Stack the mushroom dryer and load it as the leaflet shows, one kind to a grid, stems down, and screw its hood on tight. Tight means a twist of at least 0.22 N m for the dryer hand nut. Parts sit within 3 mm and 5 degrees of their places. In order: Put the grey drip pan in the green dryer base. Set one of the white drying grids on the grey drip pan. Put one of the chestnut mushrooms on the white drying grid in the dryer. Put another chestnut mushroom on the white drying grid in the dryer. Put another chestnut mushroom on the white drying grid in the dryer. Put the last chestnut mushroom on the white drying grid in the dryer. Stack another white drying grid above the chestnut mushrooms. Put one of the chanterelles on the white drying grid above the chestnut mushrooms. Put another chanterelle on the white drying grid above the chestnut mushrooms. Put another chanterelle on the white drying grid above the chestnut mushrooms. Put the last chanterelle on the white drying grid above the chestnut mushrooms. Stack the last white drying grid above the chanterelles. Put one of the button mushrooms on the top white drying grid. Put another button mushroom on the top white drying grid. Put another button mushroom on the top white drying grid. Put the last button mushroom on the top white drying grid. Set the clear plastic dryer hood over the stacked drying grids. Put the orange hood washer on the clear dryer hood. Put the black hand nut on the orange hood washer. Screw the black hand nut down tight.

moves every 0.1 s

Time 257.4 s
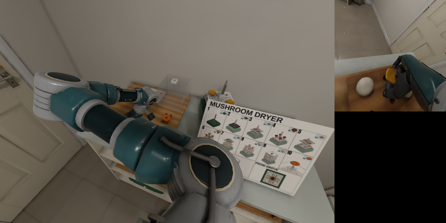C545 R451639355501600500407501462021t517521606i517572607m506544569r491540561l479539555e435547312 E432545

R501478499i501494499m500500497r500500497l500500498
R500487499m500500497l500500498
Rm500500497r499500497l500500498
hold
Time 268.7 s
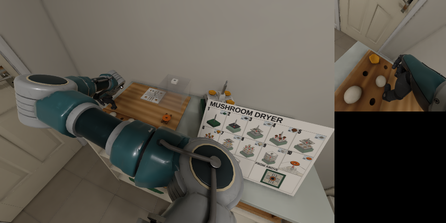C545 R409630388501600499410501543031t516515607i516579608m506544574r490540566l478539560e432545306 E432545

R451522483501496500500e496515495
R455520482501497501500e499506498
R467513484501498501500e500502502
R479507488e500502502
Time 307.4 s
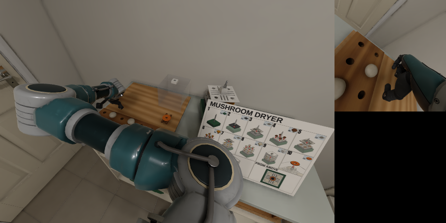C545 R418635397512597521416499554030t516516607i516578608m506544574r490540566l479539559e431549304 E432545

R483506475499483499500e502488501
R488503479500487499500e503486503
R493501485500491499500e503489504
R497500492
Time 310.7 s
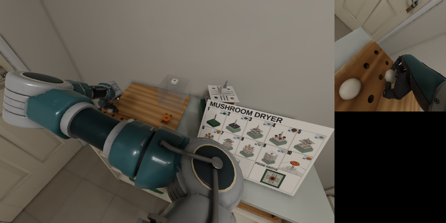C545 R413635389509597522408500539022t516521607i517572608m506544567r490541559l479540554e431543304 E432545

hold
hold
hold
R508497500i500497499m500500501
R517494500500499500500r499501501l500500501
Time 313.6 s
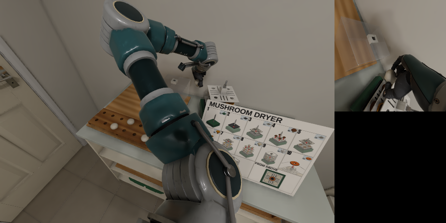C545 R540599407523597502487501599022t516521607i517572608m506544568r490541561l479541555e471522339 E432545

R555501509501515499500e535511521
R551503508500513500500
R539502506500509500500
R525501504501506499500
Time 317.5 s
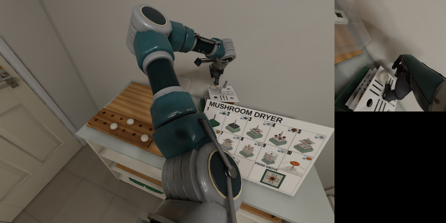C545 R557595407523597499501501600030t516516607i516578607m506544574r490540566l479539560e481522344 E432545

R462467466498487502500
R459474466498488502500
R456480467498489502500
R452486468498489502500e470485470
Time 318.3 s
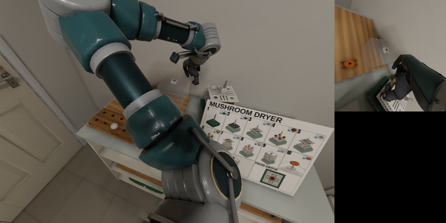C545 R523581385519598503470503595030t516516607i516578607m506544574r490540566l479539560e456509319 E432545

R446510482498487502500
R446515485498487502500
R447520488498486503500
R449525490498485503500e486508485
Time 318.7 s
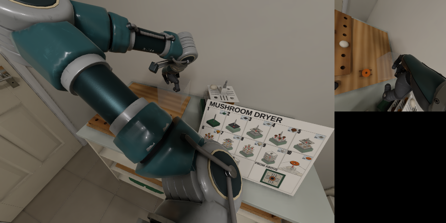C545 R498588378516599503451505587030t516516607i516578607m506544574r490540566l479539560e446512308 E432545

R451528491498484503500
R454531489498483503500
R457534487498481503500
R462537484498480503500
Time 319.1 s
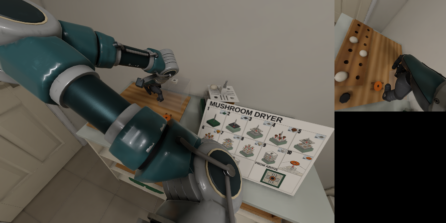C545 R478600374512599503431506572030t516516607i516578607m506544574r490540566l479539560e441516304 E432545

R466537481498480504500
R472537476498480504500e495516507
R478536472498480504500
R484536469498480503500
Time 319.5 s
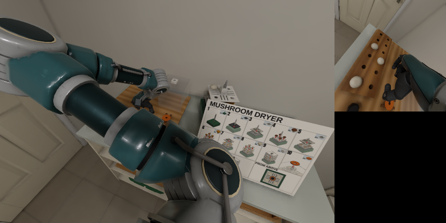C545 R466616365506600503413504550030t516516607i516578607m506544574r490540566l479539560e438523306 E432545

R489536467498481503500
R496535467498481503500
R505534469497481503500e501526520
R510529476498484503500
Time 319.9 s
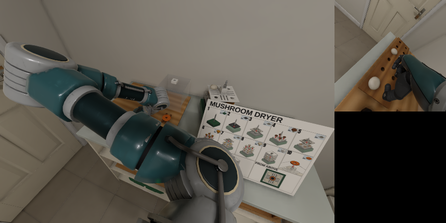C545 R463629354503600502404502528030t516516607i516578607m506544574r490540566l479539560e436534310 E432545

R512522485498489503500
R510513492499494502500
hold
hold
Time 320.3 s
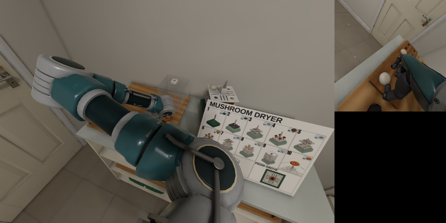C545 R467638348499600500401500514030t516516607i516578607m506544574r490540566l479539560e438540315 E432545

hold
R501504499500500499500
R501509499
R501515498
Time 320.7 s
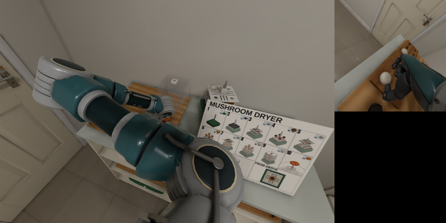C545 R467639348500600499401501514030t516516607i516578607m506544574r490540566l479539560e438542316 E432545

R500518498t500502499i500497500
R501517498t501505499i501495500
R501512498
R501506498t501505500i501495500
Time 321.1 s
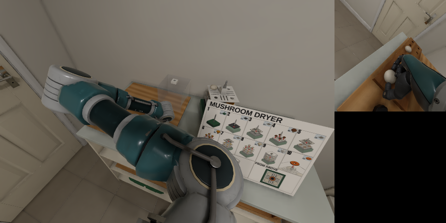C545 R467646348500600499401501514024t516520606i517574607m506544574r490540566l479539560e438547317 E432545

R500502498501500500500i500495500
Rt500498500i499500500
R500499499t500500499i500498499l500500499
R501496499t500503499i501496498m500500497r500500497l500500498
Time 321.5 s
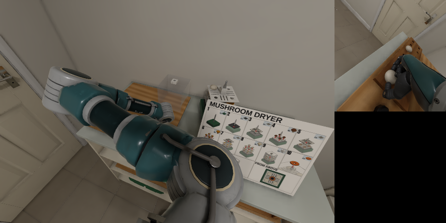C545 R467646348501600500401501514023t516520606i517572607m506544574r490540566l479539560e438547317 E432545

R501491499t500506499i501495498l501500497e502492501
R501481498m500500497r500500497e501483498
R501473499t501507499i501493499m500500497r500500497l501501497
R500472499m500500497
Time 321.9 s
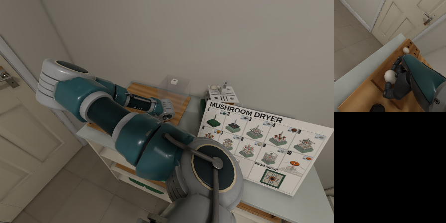C545 R467642348501600500401501514022t516521606i517572607m506544570r491540563l479539557e438542316 E432545

R500478499m500500497r500500497l500500498
R501487499t500507498m500500497r499500497l500500498
hold
Rm500500497r500501498l500501498
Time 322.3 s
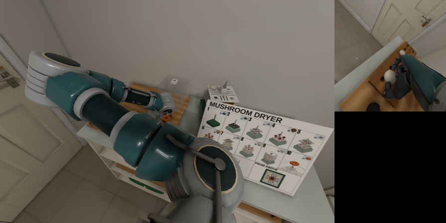C545 R467634348501600500401501514022t517521607i517571608m506544566r490540559l479539554e437538314 E432545

R500500499
hold
Ri501493497m500501498r499501499l500501499
hold
R500500499
Rr500501499l500501499
hold
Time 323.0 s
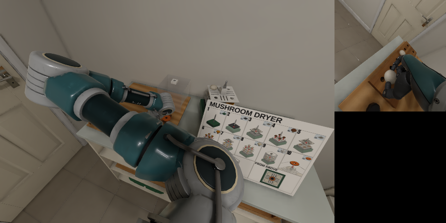C545 R467634348501600500401501514022t517521607i517571608m506545562r490542556l478542551e437538314 E432545

hold
R504496504t500505498i501494498r500501499
R509492510500501500500i501495498
R518484521500504500500t500504498r500501500
R524478529500506500500m500500501
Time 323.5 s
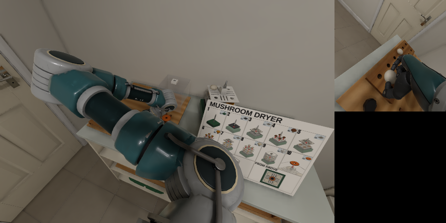C545 R470631353501600500401501516022t517521607i517572608m506545562r490543556l478542551e440537317 E432545

R529472533500507500500r500500501l501499501e521487523
R532469533500508500500i500496499m500500502
R534465530500509500500t499503499r500500501
R534464527500510500500r500500501l500500501
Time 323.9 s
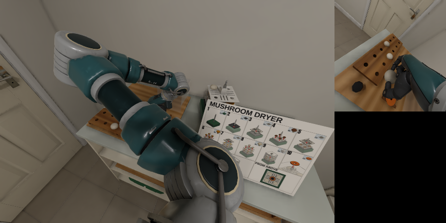C545 R481621365501600500403501525022t517521606i517572608m506545564r490543557l479541552e448531325 E432545

R536463524500511500500m500499501
R538464521500512500500
R541465519501514500500r500499501
R543468518501516500500m500500501
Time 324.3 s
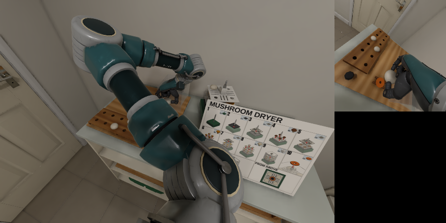C545 R496606375500600499408501540022t516521607i517572608m506544565r490543558l478541552e457526332 E432545

R546472518500517500500l501500501
R548476519500517500500e531493518
R548478521500517500500e533494518
R548480522500516500500
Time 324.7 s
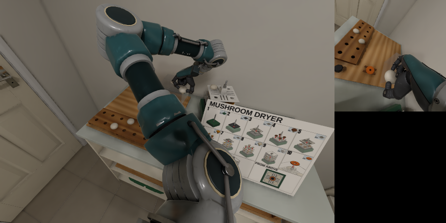C545 R514595383500600500420500561022t516521607i517572608m506544566r490542559l479541553e469523338 E432545

R549482523501515499500
R549483524501514499500
R549484524501513500500
R549486524500512500500
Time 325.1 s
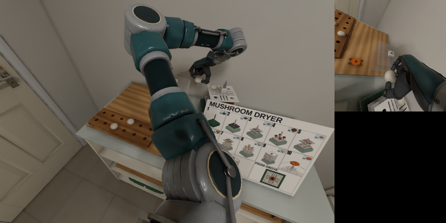C545 R534587393500600500435500576022t516521607i517572608m506544566r490542559l479541553e483523345 E432545

R551489523500512500500
R551491522501511500500
R552495520501510499500
R553501518501509499500
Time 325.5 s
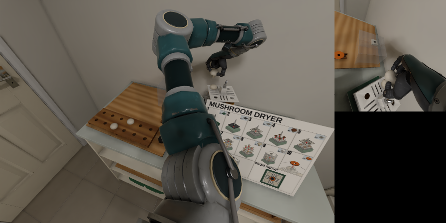C545 R557583404500600499449501586022t516521607i517572608m506544566r490542559l479541553e500527351 E432545

R552511515501508499500e550517507
R550520510501506500500
R543529502
R534534496
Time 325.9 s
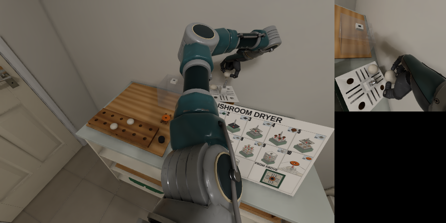C545 R577590409500600499456501590022t516521607i517572608m506544566r490542559l479541553e518535353 E432545

R521530494
R511521495
R504510497
hold
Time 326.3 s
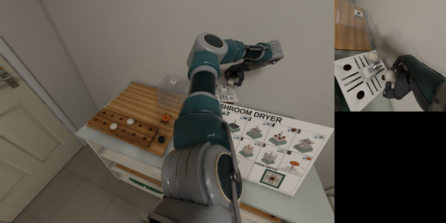C545 R583600407500600500456500590022t516521607i517572608m506544566r490542559l479541553e524540353 E432545

hold
hold
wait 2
R498499499
hold
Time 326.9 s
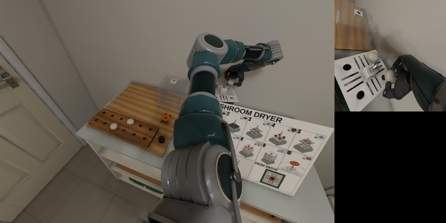C545 R583600408500600500456500590022t516521607i517572608m506544566r490542559l479541553e524540353 E432545

hold
hold
R499503499
R497507500
R497511500
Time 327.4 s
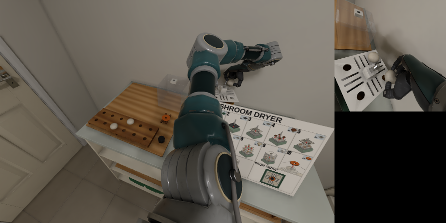C545 R583601408500600500457500590022t516521607i517572608m506544566r490542559l479541553e524540353 E432545

R496513500
R498513499
R498511499
R499508499
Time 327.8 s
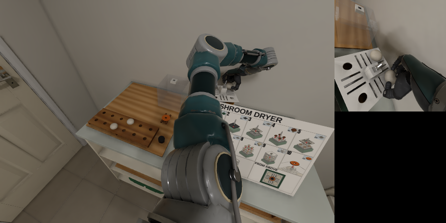C545 R582606408500600500456500590022t516521607i517572608m506544566r490542559l479541553e524541353 E432545

R499506499
hold
hold
hold
Rt500501500i500498499
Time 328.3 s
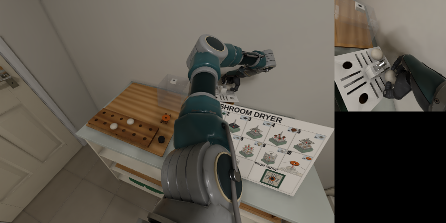C545 R582608408500600500456500590022t516521607i517572608m506544566r490542559l479541553e525541353 E432545

Rt499500500i500499500
Rt500499500i500501500
Rt500498500i500502500
Rt500497500i500503500
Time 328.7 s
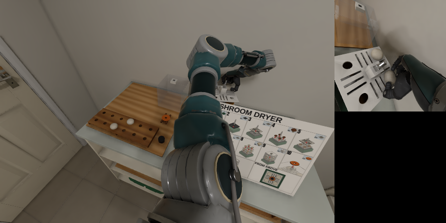C545 R582608408500600500456500590023t516520607i517573608m506544566r490542559l479541553e525541353 E432545

Rt499495500i499506499m500499504r500499503l500499502
Rt500497500i499504499m500500506r500498503
Rm500500506r500498503
Rm500500504r500499503l500500502
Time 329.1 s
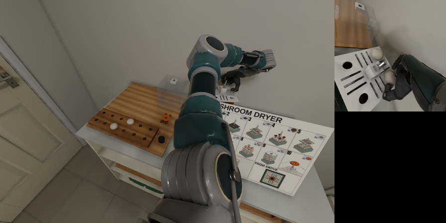C545 R582608408500600500456500590029t516516607i516578608m506544571r490540561l479540555e525541353 E432545

hold
R500497499m500500501r500500502
R500492499m500500501r500500502l500500502
R498483497
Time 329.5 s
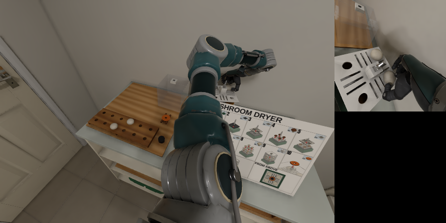C545 R582607408500600500456500590029t516516607i516578607m506543574r490539564l478540557e524541353 E432545

R496471495500499500500r500501501
R489462490r500501501l501499502
R480457482500498500500e476479498
R467459479500498500500l500499501
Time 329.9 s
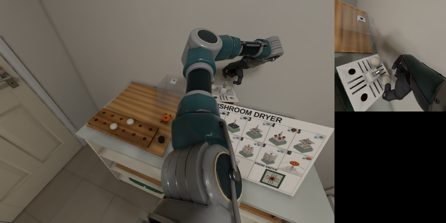C545 R578594405500600500455500589029t516516607i516578607m506543574r490540566l479539560e517535353 E432545

R456466480500498500500
R448477484
R444488487499499500500
R442496488499498500500
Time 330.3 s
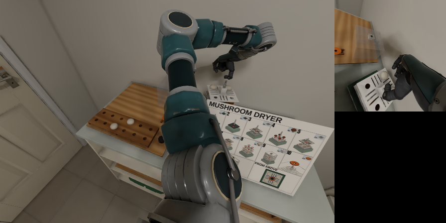C545 R559583399501600501454499589029t516516607i516578607m506543574r490540566l478539560e498526350 E432545

R442503489499497500500
R442507489499497501500e455493484
R444511489500496501500
R445514489500495501500
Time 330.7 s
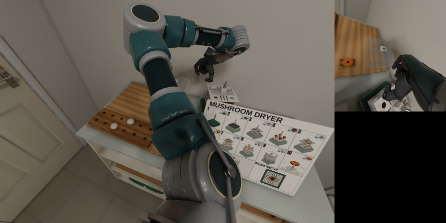C545 R535586395500600500450500586029t516516607i516578607m506543574r490540566l478539560e478523343 E432545

R446517490500494500500
R446518490500493500500
R446519489500492500500
R447521489500491500500e470505481
